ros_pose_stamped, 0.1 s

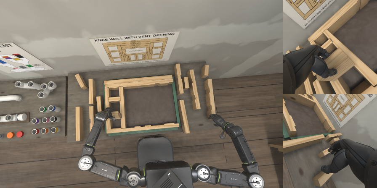R 376 -414 249, -1 0 -100, 88 48 -1, 49, tips 13 9 104, 18 70 105, 4 70 106, -10 70 103, -23 71 92. L 495 374 188, -31 -11 -94, -95 8 30, 32, tips 12 -17 104, 18 -61 105, 3 -61 105, -11 -61 102, -24 -60 92. Base. Camera 386 135 1460, 20 -1 -98, -7 -100 0
right_pose: {position: {x: 0.3761, y: -0.4139, z: 0.2485}, orientation: {x: -0.510, y: -0.860, z: 0.004, w: 0.003}}
right_gripper: {position: 0.0485}
right_thumb: {thumb_x: 0.0127, thumb_y: 0.0087, thumb_z: 0.1042}
right_index: {index_x: 0.0181, index_y: 0.0696, index_z: 0.1054}
right_middle: {middle_x: 0.0037, middle_y: 0.0700, middle_z: 0.1055}
right_ring: {ring_x: -0.0103, ring_y: 0.0704, ring_z: 0.1025}
right_little: {little_x: -0.0232, little_y: 0.0713, little_z: 0.0918}
left_pose: {position: {x: 0.4953, y: 0.3740, z: 0.1877}, orientation: {x: 0.674, y: -0.720, z: -0.066, w: 0.152}}
left_gripper: {position: 0.0318}
left_thumb: {thumb_x: 0.0122, thumb_y: -0.0166, thumb_z: 0.1044}
left_index: {index_x: 0.0177, index_y: -0.0610, index_z: 0.1052}
left_middle: {middle_x: 0.0028, middle_y: -0.0609, middle_z: 0.1050}
left_ring: {ring_x: -0.0110, ring_y: -0.0606, ring_z: 0.1024}
left_little: {little_x: -0.0236, little_y: -0.0597, little_z: 0.0917}
base: {forward: 0.0000, left: 0.0000, turn_left: 0.000}

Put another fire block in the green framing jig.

right_pose: {position: {x: 0.3756, y: -0.4140, z: 0.2484}, orientation: {x: -0.510, y: -0.860, z: 0.004, w: 0.003}}
right_gripper: {position: 0.0488}
right_thumb: {thumb_x: 0.0126, thumb_y: 0.0084, thumb_z: 0.1049}
right_index: {index_x: 0.0181, index_y: 0.0698, index_z: 0.1054}
right_middle: {middle_x: 0.0037, middle_y: 0.0704, middle_z: 0.1055}
right_ring: {ring_x: -0.0103, ring_y: 0.0709, ring_z: 0.1025}
right_little: {little_x: -0.0234, little_y: 0.0714, little_z: 0.0918}
left_pose: {position: {x: 0.5000, y: 0.3730, z: 0.1884}, orientation: {x: 0.686, y: -0.707, z: -0.065, w: 0.160}}
left_gripper: {position: 0.0168}
left_thumb: {thumb_x: 0.0146, thumb_y: -0.0546, thumb_z: 0.0883}
left_index: {index_x: 0.0172, index_y: -0.0410, index_z: 0.0993}
left_middle: {middle_x: 0.0040, middle_y: -0.0499, middle_z: 0.1020}
left_ring: {ring_x: -0.0103, ring_y: -0.0548, ring_z: 0.1014}
left_little: {little_x: -0.0236, little_y: -0.0572, little_z: 0.0916}
base: {forward: 0.0000, left: -0.0002, turn_left: 0.000}
